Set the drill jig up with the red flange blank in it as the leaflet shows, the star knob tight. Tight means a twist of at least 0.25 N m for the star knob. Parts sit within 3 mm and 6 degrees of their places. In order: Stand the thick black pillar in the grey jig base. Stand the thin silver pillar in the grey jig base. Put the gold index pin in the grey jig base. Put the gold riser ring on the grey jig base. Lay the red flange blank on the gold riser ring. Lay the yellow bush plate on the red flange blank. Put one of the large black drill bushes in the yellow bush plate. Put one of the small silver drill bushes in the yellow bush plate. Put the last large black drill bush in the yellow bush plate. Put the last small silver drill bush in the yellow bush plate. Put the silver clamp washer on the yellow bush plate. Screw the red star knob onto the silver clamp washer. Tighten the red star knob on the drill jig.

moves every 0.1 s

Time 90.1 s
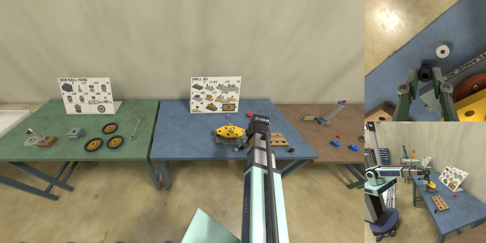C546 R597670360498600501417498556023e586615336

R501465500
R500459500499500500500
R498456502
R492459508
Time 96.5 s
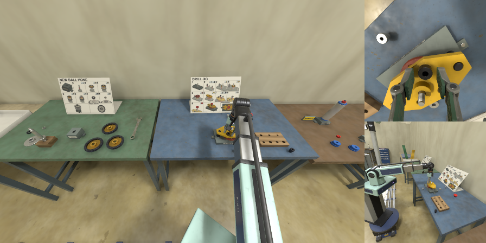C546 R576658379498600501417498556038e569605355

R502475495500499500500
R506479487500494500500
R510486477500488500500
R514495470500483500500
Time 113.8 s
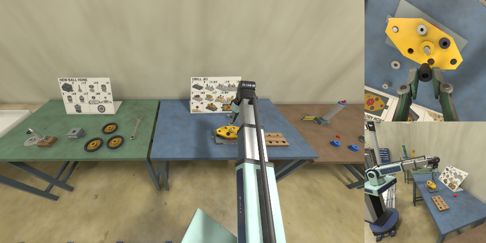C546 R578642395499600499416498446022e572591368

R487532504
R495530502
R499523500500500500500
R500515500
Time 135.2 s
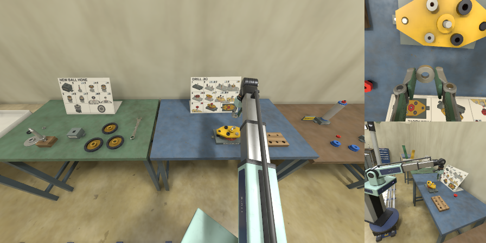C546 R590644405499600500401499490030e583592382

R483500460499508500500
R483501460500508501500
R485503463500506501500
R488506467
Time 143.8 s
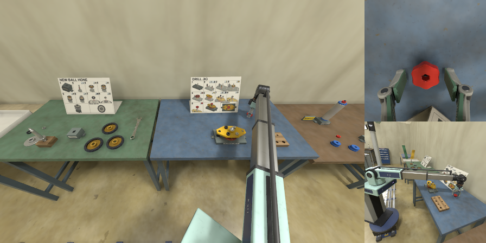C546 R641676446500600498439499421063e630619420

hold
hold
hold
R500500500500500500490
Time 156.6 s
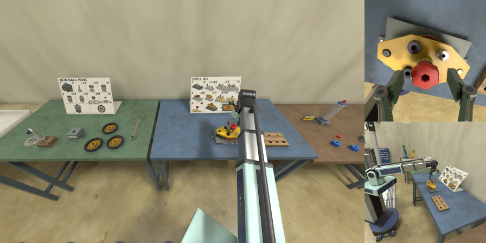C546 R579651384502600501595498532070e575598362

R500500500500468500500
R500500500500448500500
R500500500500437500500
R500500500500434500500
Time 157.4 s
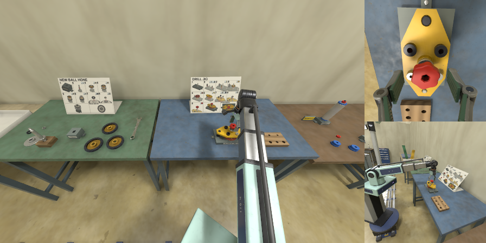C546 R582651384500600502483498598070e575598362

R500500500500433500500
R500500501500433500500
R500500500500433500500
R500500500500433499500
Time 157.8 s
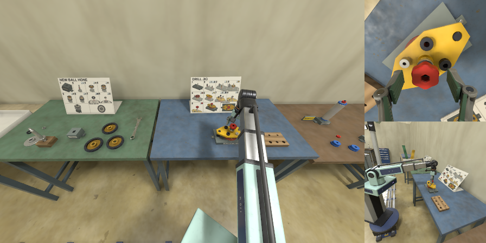C546 R583651386499600501422498563070e575598362

R500500500500433499500
R500500500500433500500
R500500500500437500500
R500500500500456500500
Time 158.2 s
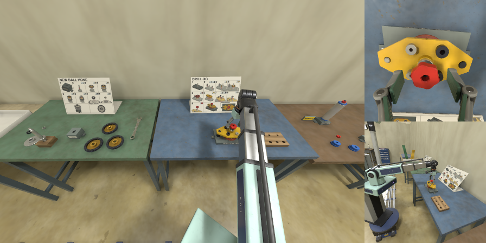C546 R583651388498600500402498480070e575598362

hold
R500500500500493500500
hold
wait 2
R500500500500500500460
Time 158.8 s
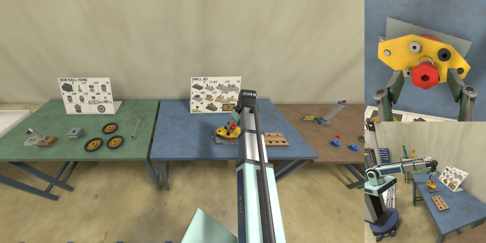C546 R582651388498600500405498468070e575598362

R500500500500500500460
R500500500500500500460
R500500500500500500460
R500501500500500500490
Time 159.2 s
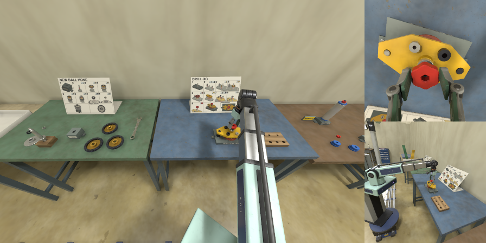C546 R582651388498600500405498468046e575598362

R500501500500500499490
R500501500500500499490
hold
R500500500
R500500500500500500500
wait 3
R500500500500504500500
R500500500500510500500
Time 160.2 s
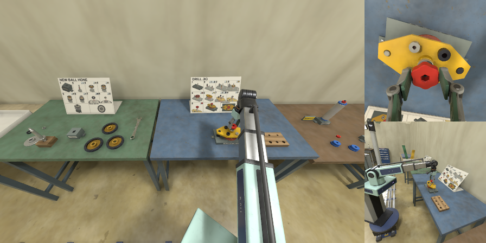C546 R582651388498600500405498469046e575598362

R500500500500515500500
R500500500500518500500
R500500500500519500500
R500500500500519500500
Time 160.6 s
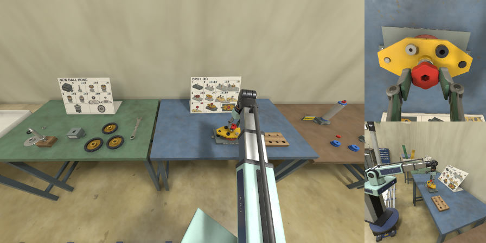C546 R583651388498600500400498492046e575598362

R500500500500519500500
R500500500500519500500
R500500500500519500500
R500500500500519500500
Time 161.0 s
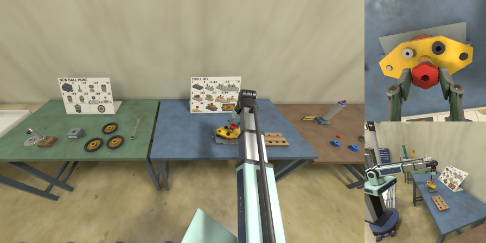C546 R583651387498600501401498515046e575598362

R500500500500519500500
R500500500500519500500
R500500500500519500500
R500500500500519500500
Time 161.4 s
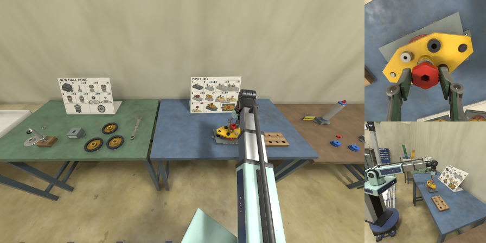C546 R583651386499600501407498537046e575598362

R500500500500519500500
R500500500500519500500
R500500500500519500500
R500500500500519500500
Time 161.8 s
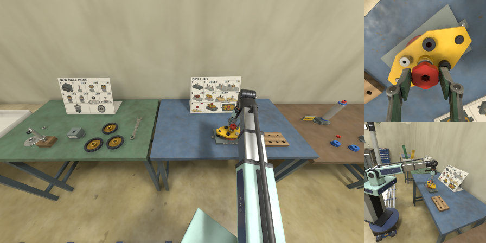C546 R583651386499600501417498555046e575598362

R500500500500515500500
R500500500500509500500
hold
hold
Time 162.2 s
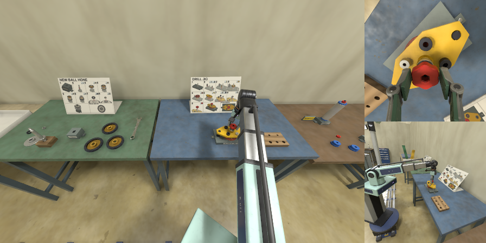C546 R583651386499600502425498566046e575598362

hold
R500500500500503500500
R500500500500515500500
R500500500500530500500
R500500500500541501500
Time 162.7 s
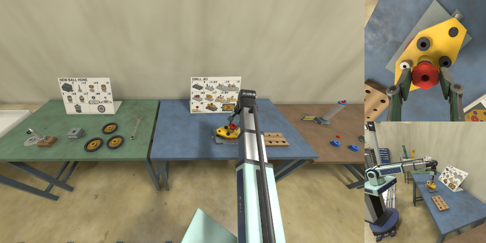C546 R583651385499600502437498577046e575598362

R500500500500545501500
R500500500500545500500
R500500500500546500500
R500500500500546500500
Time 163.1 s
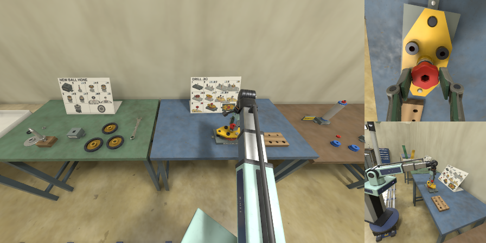C546 R582651384500600502486498599046e575598362

R500500500500546500500
R500500500501546500500
R500500500501546500500
R500500500501546500500
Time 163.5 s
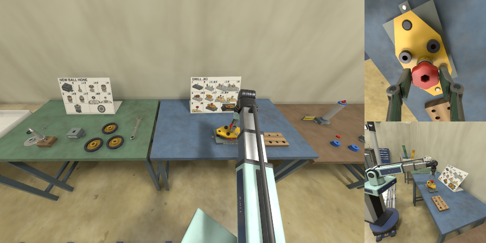C546 R581651384501600502541498591046e575598362

R500500500501545500500
R500500500501545500500
R500501500501546500500
R500501500501543500500
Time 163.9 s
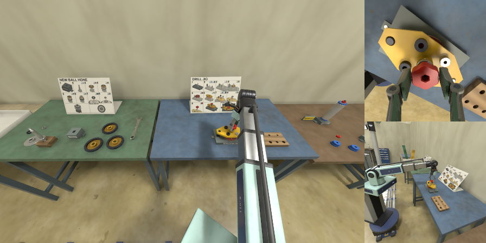C546 R580651384501600501583498556046e575598362

R500500500500530500500
R500500500500516500500
hold
hold
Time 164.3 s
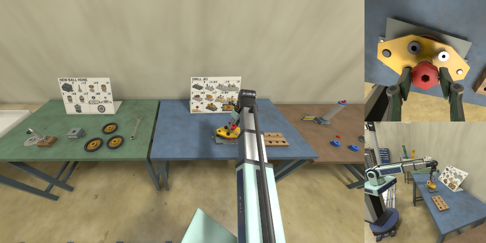C546 R579651384502600501595498531046e575598362

hold
R500500500500500500524
hold
hold
hold
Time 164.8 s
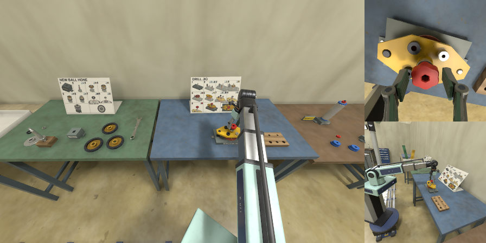C546 R579651384502600501595498531066e575598362

hold
hold
hold
R500500500500488500500
R500500500500466500500
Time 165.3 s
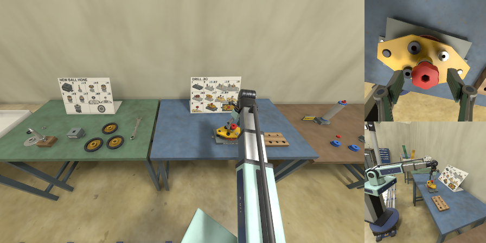C546 R579651384502600501594498534070e575598362

R500500500500447500500
R500500500500437500500
R500500500500434500500
R500500500500433500500
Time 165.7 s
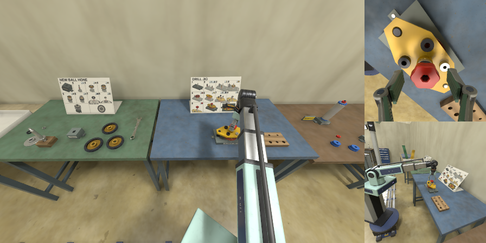C546 R581651384501600502550498586070e575598362

R500500500500433500500
R500500500500433499500
R500500500500433499500
R500500500500433500500
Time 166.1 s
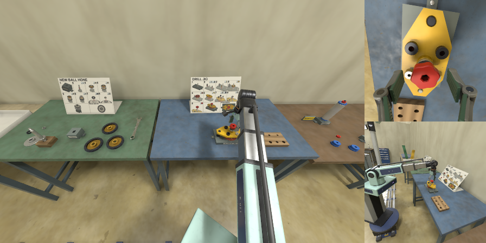C546 R582651385500600502471498596070e575598362

R501500500500433500500
R501500500500433500500
R500500500500433500500
R499500500500433499500
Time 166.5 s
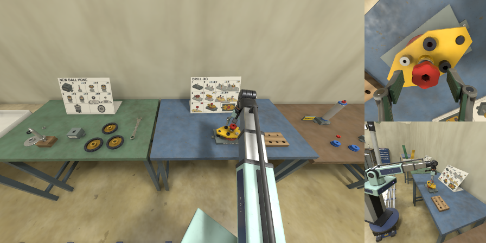C546 R583651386498600501411498545070e575598362

R499500500500433499500
R500500500500438499500
R500500500500458500500
R500500500500479500500
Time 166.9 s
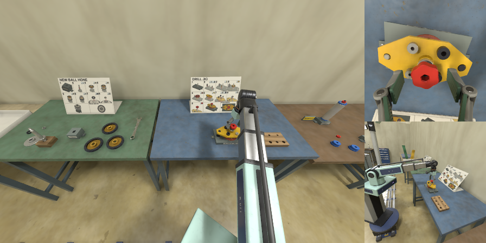C546 R582651388499600500402499479070e575598362

hold
hold
hold
R500500500500501500460
R500500500500500500460
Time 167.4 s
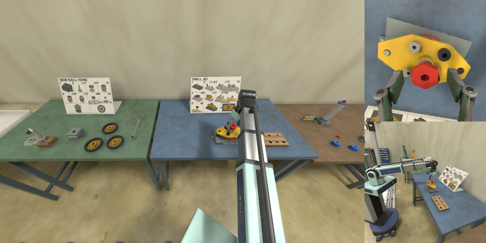C546 R582651388499600500405499469070e575598362

R500500500500500500460
R500500500500500500460
R500500500500500500460
R500500500500500500490
R500500500500500500490
R500500500500500500490
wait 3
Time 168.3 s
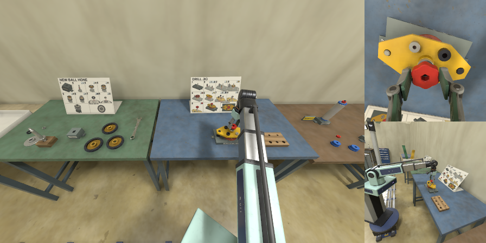C546 R582651388499600500405499469046e575598362

R500500500500504500500
R500500500500518500500
R500500500500534500500
R500500500500545500500
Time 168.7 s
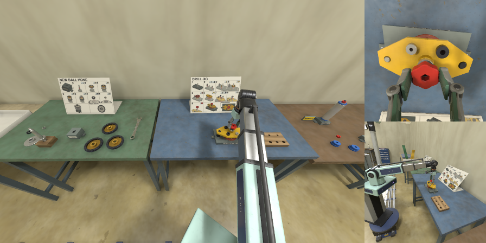C546 R583651388499600501400499494046e575598362

R500500500500548501500
R500500500500549501500
R500501500500549501500
R500501500500549501500
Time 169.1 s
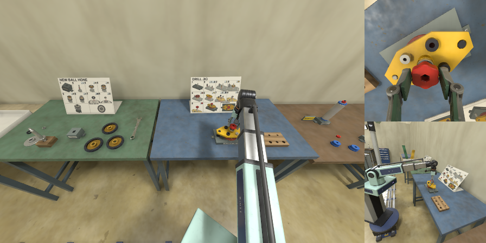C546 R583651386499600501410499544046e575598362

R500501500500549501500
R500500500500549501500
R500500500500549501500
R500500500501549501500
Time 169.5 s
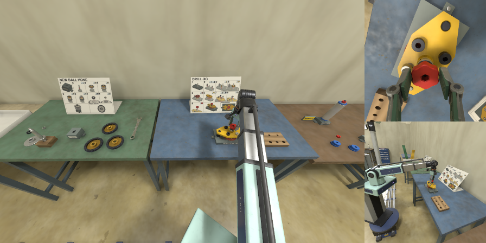C546 R583651385500600501457499590046e575598362

R500500500501549500500
R500500500501549500500
R500500500501549500500
R500500500501549500500
